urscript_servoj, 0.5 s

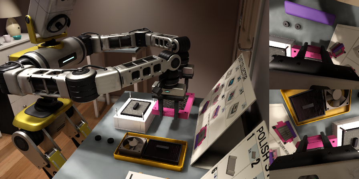R joints 93 7 -88 59 -89 93 -39, 540 -27 903, 0 0 -100, -100 -2 0, 43. L joints 92 31 -87 74 -89 95 134, 539 175 905, 0 0 -100, 100 2 0, 43. Torso joints 325. Base. Camera 710 -734 1351, -35 83 -43, 93 36 -6
servoj([1.6230, 0.1303, -1.5421, 1.0353, -1.5453, 1.6289, -0.6797]) # right
rq_move(154) # right
servoj([1.6074, 0.5357, -1.5135, 1.2878, -1.5614, 1.6515, 2.3413]) # left
rq_move(154) # left
set_torso([0.325])
set_base([0.000, 0.000, 0.0000])

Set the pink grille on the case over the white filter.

servoj([1.6691, 0.2277, -1.5067, 1.2659, -1.5029, 1.6810, -0.5384]) # right
rq_move(172) # right
servoj([1.6519, 0.6062, -1.4823, 1.4692, -1.5182, 1.7114, 2.4517]) # left
rq_move(172) # left
set_base([0.000, 0.000, 0.0001])
